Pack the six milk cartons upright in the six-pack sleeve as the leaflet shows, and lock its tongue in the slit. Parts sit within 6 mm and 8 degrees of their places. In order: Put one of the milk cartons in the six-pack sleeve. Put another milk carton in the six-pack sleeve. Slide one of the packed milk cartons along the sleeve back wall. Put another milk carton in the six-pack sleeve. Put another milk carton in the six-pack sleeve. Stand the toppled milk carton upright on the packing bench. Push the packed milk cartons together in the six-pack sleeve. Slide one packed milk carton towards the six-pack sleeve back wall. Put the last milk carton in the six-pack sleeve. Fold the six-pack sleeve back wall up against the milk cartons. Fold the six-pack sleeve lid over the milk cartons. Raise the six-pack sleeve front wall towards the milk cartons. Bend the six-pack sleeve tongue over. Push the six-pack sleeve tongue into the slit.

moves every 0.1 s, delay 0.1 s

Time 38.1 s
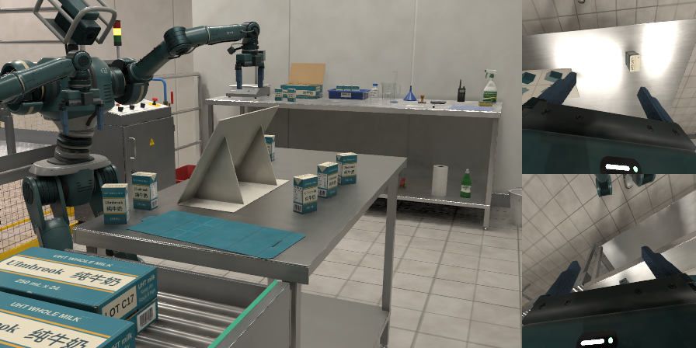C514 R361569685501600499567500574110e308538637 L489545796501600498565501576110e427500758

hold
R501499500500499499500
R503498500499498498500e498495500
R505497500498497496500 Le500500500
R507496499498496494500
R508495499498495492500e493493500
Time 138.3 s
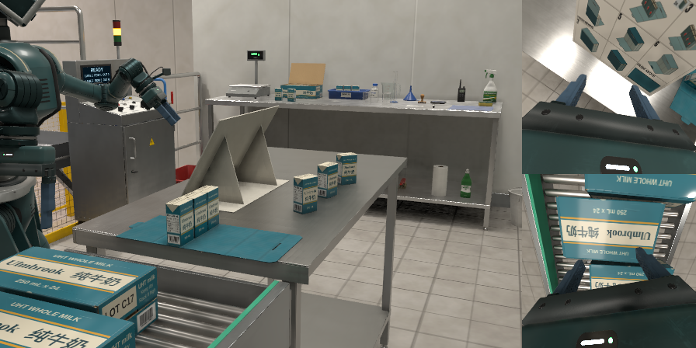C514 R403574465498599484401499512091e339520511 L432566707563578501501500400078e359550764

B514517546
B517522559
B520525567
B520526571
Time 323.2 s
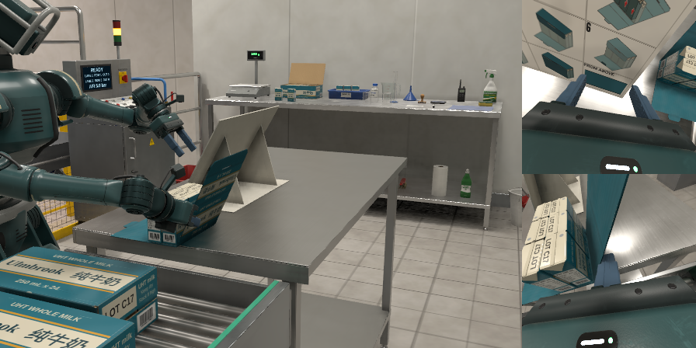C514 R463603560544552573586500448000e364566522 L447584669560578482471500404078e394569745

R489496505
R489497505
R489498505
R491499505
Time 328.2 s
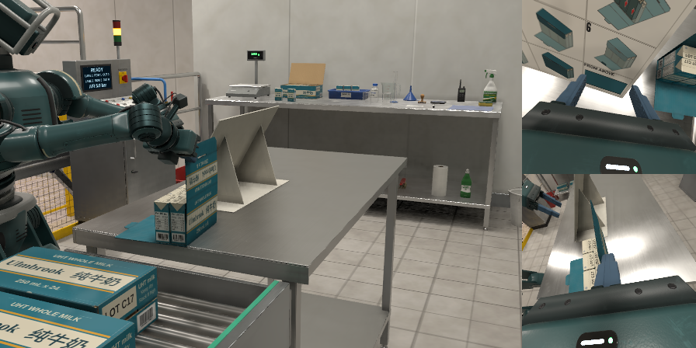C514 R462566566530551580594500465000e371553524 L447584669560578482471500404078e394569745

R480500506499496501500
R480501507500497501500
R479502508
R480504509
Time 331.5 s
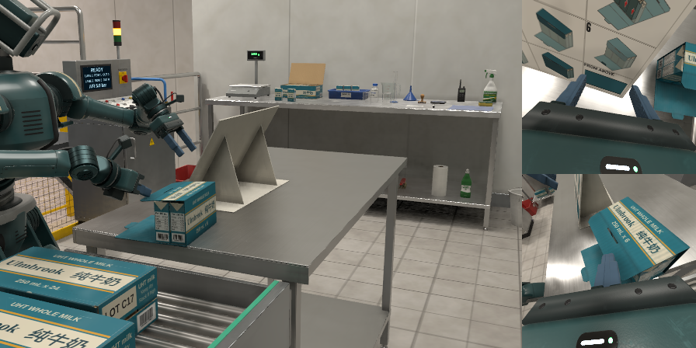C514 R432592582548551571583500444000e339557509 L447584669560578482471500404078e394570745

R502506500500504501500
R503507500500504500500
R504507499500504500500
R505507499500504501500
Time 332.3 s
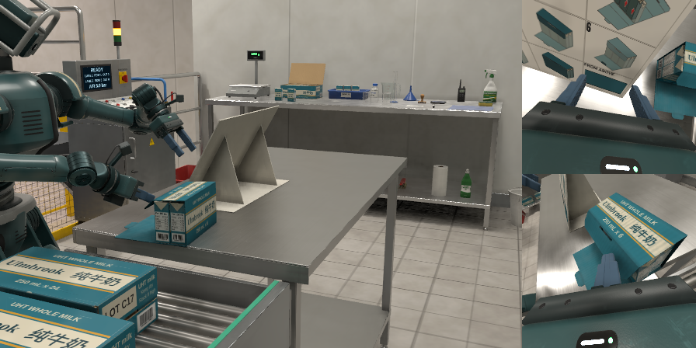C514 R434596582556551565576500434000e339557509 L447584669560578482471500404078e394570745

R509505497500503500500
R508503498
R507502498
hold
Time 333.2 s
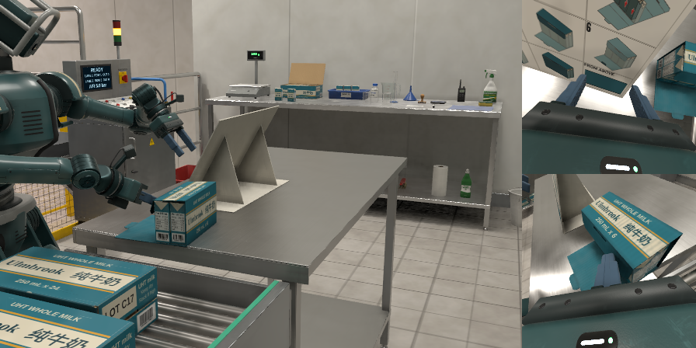C514 R437597581557552564574501433000e341558509 L447584669560578482471500404078e394570745

R502504500
R502506500
R502507500
R502508499
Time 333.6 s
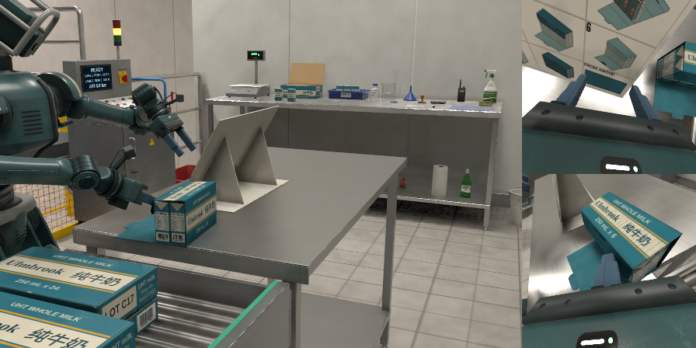C514 R437597581558551564574500433000e341558509 L447584669560578482471500404078e394570745

R502508499
R503509499
R503508498
R504506498
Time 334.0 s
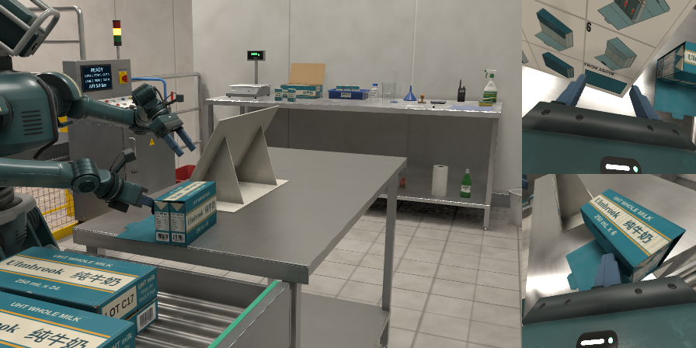C514 R437600581558551564574500433000e341559510 L447584669560578482471500404078e394570745

R503504498
hold
hold
hold
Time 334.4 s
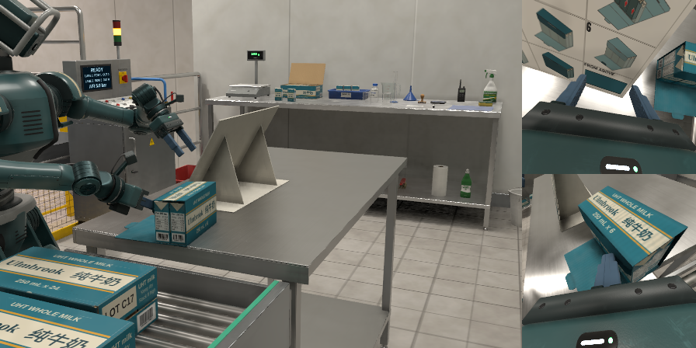C514 R438600581558551564574500433000e342560510 L447584669560578482471500404078e394570745

R498502499
R494502500
R490502501
R488501502
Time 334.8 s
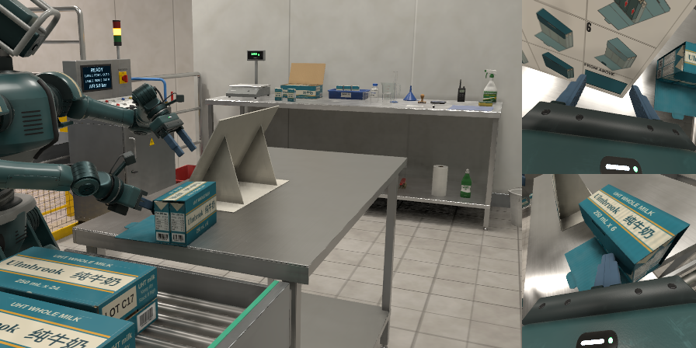C514 R436601581558551564574500433000e340559509 L447584669560578482471500404078e394570745

R487501503499499500500
R487500502498498499514
R490500501497496497507
R493500499496495496508
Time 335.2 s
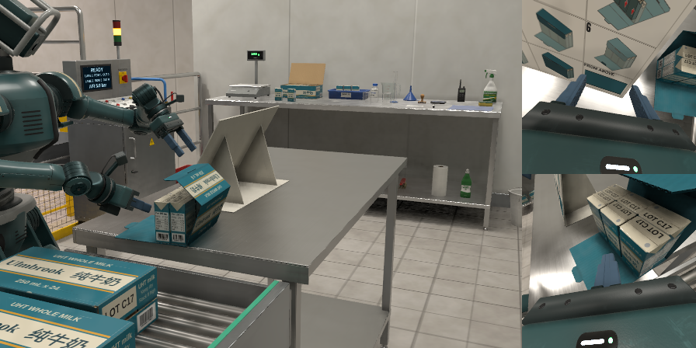C514 R430601582557552564575498434003e336558508 L447584669560578482471500404078e394570745

R494500498495493495500
R494501497495492494506
R493501496494492494500
R493500495493491494503
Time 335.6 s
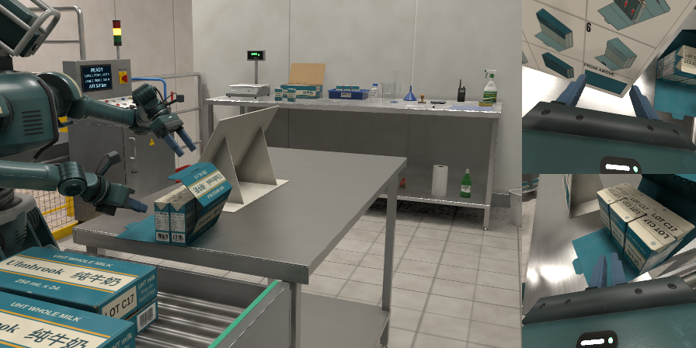C514 R428601581555552566581488442010e334558508 L447584669560578482471500404078e394570745

R493500495493491493500
R493500495494491493503
R493501496494491493500
R494500496493491493504
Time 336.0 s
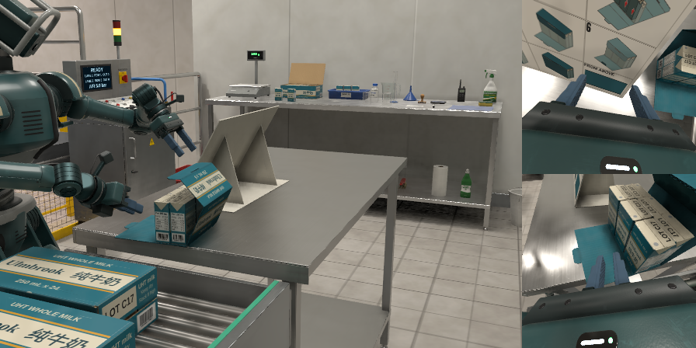C514 R425601579552553567585476454016e332557508 L447584669560578482471500404078e394570745

R493501496493491493500
R493501496493491493503
R493501495494491493500
R493501495494491494503
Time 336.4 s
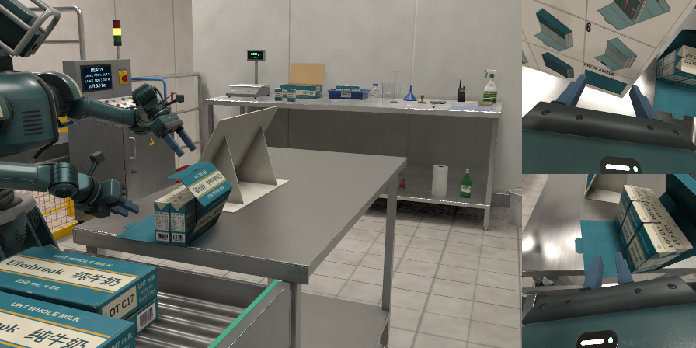C514 R422602578548554569587462468023e330557507 L447584669560578482471500404078e394570745

R494502496494491494500
R496503497494491493500
R497505497494491492500
R498506498495491492503
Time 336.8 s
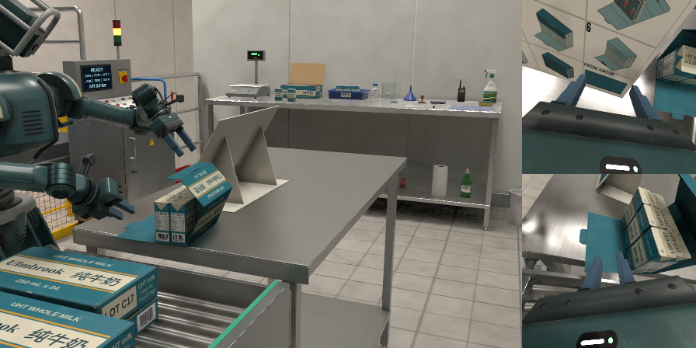C514 R419603576545556570586452484026e329556507 L447584669560578482471500404078e394570745

R498507499495491492500
R498508499495491492500
R498508498495491492500
R498508498495491492503
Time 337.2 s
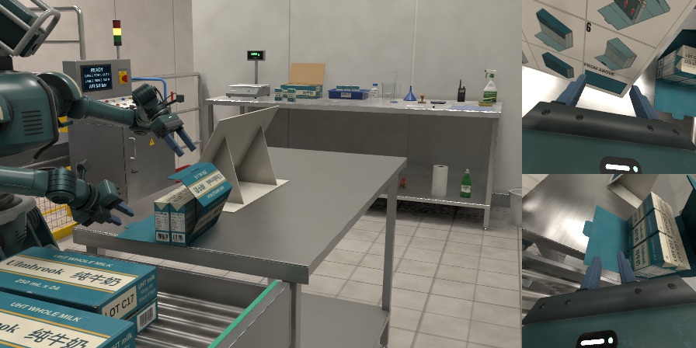C514 R418606575542556572580439501029e329558507 L447584669560578482471500404078e394570745

R498507499495491492500
R498508498495491492500
R498508498495491492500
R498507499495491492503
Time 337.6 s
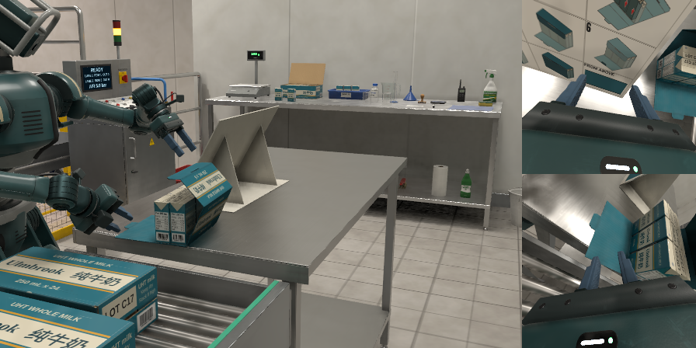C514 R417609574539556573572432514032e329559508 L447584669560578482471500404078e394570745

R498507499496491493500
R498507498496492493500
R498506498496493494500
R499505499496494494500
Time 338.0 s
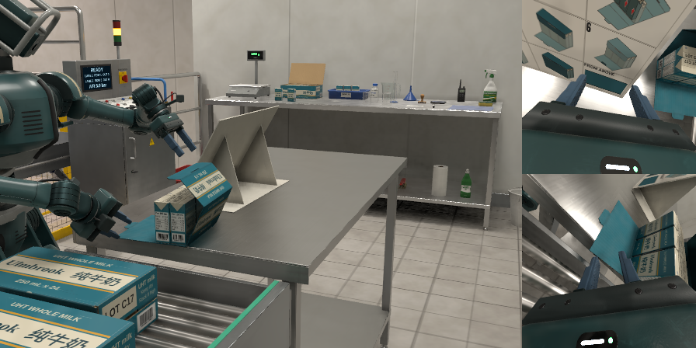C514 R416612574536556574561426527035e330561508 L447584669560578482471500404078e394570745

R499505499497494495500
R499505499497494495503
R499504499497495496500
R499503499498497497500
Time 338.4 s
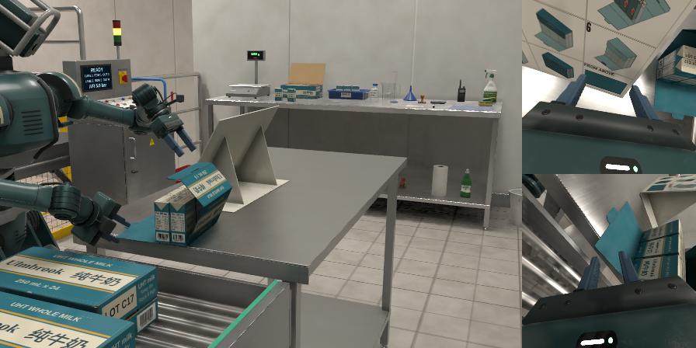C514 R416614573533557575551422537038e331562508 L447584669560578482471500404078e394570745

R499502500499498498500
R499502500499498498500e502497500
hold
hold
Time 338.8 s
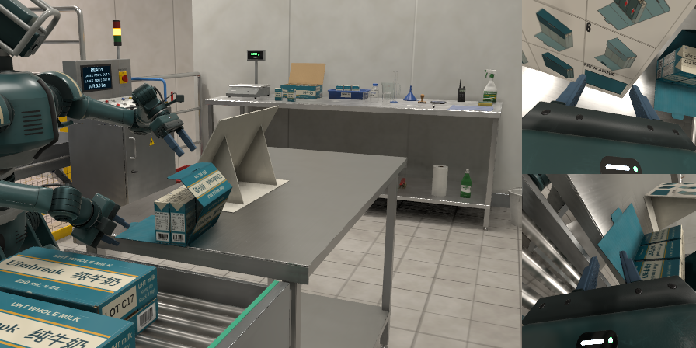C514 R415615573533557575547421540038e331561508 L447584669560578482471500404078e394570745

hold
hold
R501501502
R502503504
R503505506
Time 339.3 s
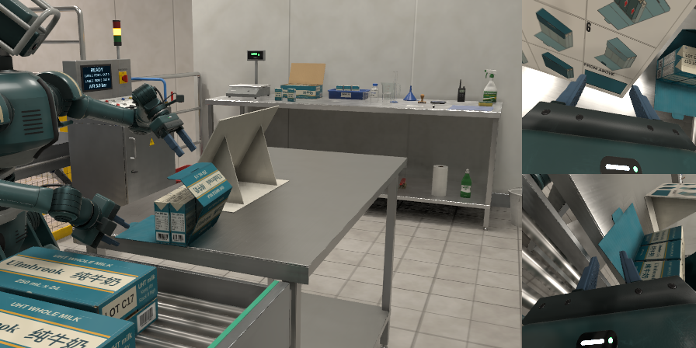C514 R415616573533558575547421540038e331561508 L447584669560578482471500404078e394570745

R503506508500499500500
R503506509
R503506509
R504506509
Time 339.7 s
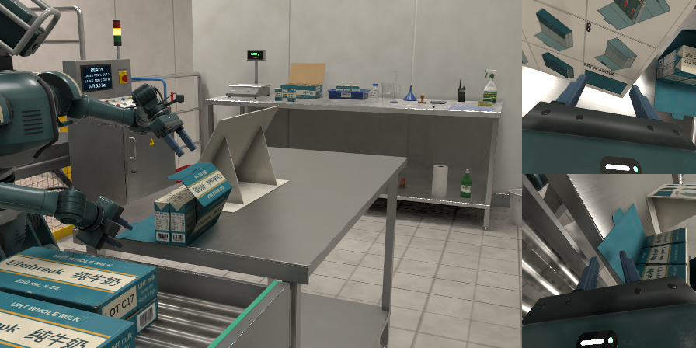C514 R417618577532558575547421540038e334564509 L447584669560578482471500404078e394570745

R504506509
R503506507499500500500
R502504505
R501502503
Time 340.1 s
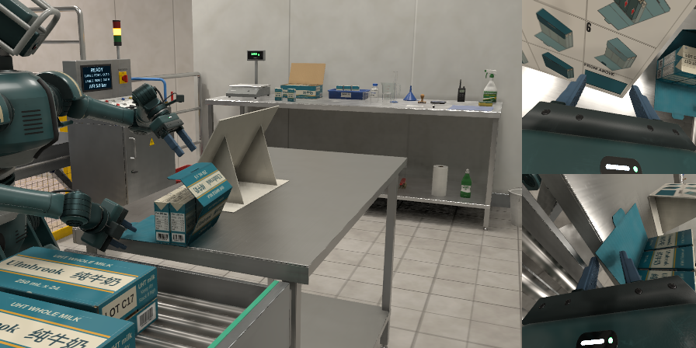C514 R418621580532558575547422541038e337566510 L447584669560578482471500404078e394570745

hold
R500500500
hold
R500499500
R500497500501500500500
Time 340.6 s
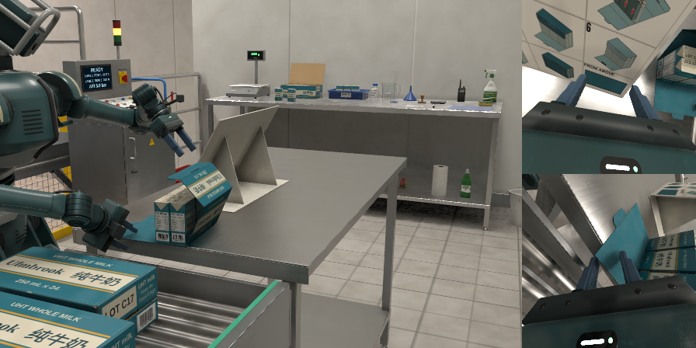C514 R418621581532558575547422541038e337566510 L447584669560578482471500404078e394570745

R500494500
R500493499502501502500
R500493499504502503503
R500493499505503504500
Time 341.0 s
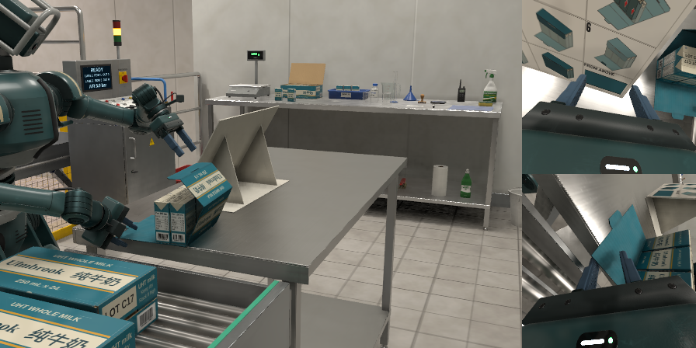C514 R418618580532556576549421538038e336566510 L447584669560578482471500404078e394570745

R500493500506503505497
R501492499507504505497
R502491499507505505497
R502491499507505504500
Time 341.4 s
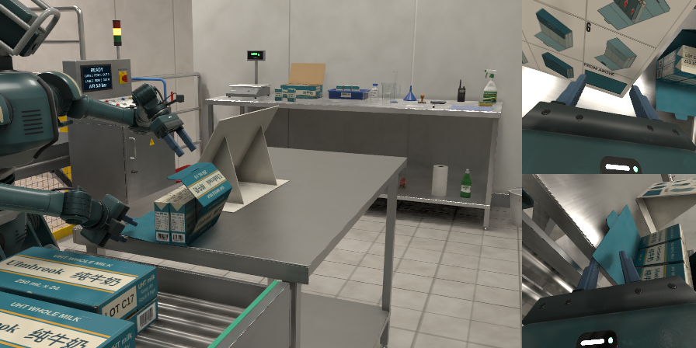C514 R419615580532552579557422527033e335565510 L447584669560578482471500404078e394570745

R502492499508505503497
R502492498508506503500
R503491498508506502497
R503492498508507502500
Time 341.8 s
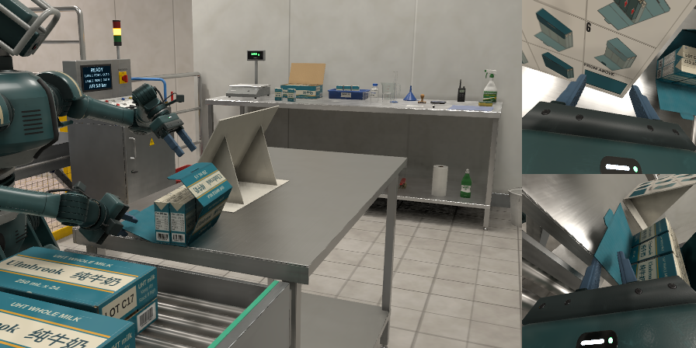C514 R420611579537544582562423514027e333565510 L447584669560578482471500404078e394570745

R503493498507507502497
R503492498506507502500
R503492498506508502497
R504493498506508502500
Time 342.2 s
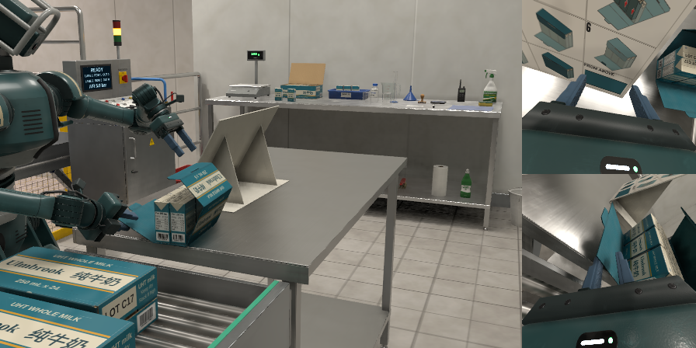C514 R421608578545537581565424499022e331565509 L447584669560578482471500404078e394570745

R504493498506508502497
R504494498505508503500
R504495498505507503497
R504496498504506502500
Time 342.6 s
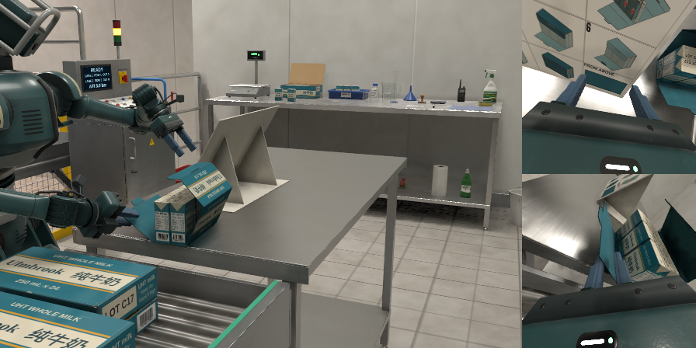C514 R422606577551534579567427488016e329564509 L447584669560578482471500404078e394570745

R503497498503505502497
R503497498502504502500
R502497499501503501500
hold
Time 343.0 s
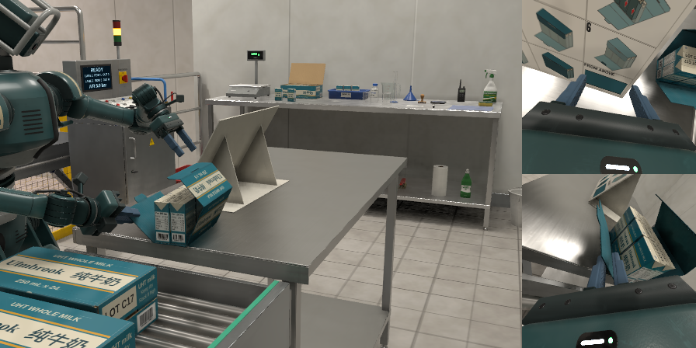C514 R424604577556532576568429480013e328563508 L447584669560578482471500404078e394570745

R500500500
R500500500501500500500
R500500500501500500503
hold
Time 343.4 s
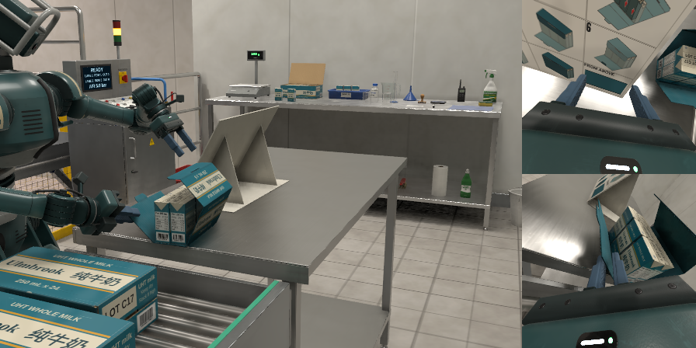C514 R424604577556531576568430479016e328563508 L447584669560578482471500404078e394570745

R500500500500500500497 L500500499500500500496
L498500496500501499500
R500500500500500500497 L495500491499502499496
L492501486499503498500
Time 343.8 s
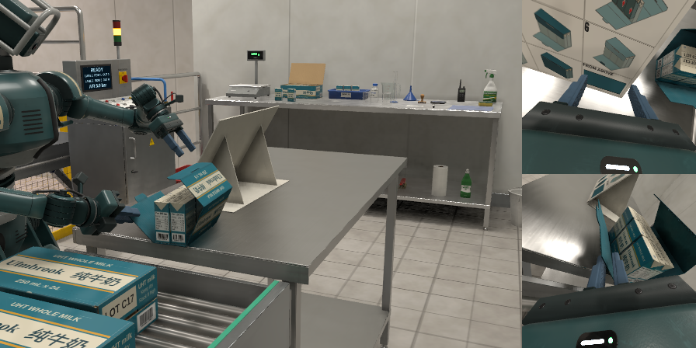C514 R424604577556531576568430479011e328563508 L446584667560577481470500405070e395570744

L490501481499504498496
L487501476499505497500
L485501472498505496496
L483502469498506496500
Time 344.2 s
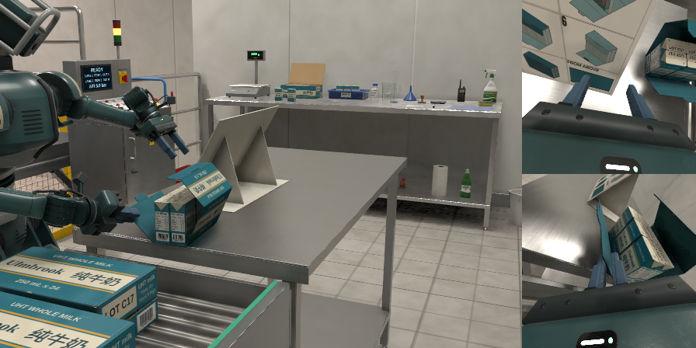C514 R424604577556531576568430479011e328563508 L441584657563574476464500407062e398572739

R500501500500501500503 L481503466498507496496
L481503465497507495500
R500500500500500500497 L481504466497506495496
R500500500 L482507467497503495500
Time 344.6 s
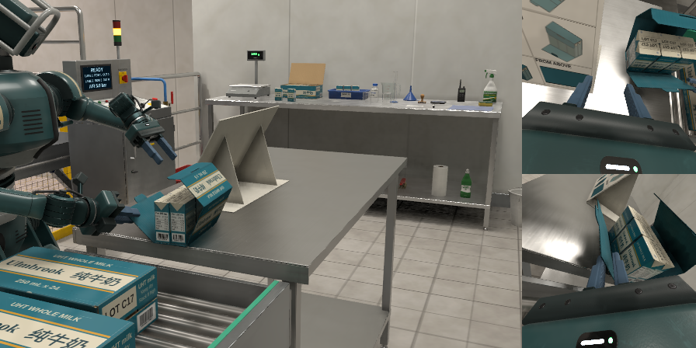C514 R424605577557531576568430479013e328563508 L433586642565569467455499411054e401576729

L482510468497501495496
R500501501 L483512468497499494500
R500501500499500500497 L484513468497498494496e501518466
R500501500 L485513469497498494500
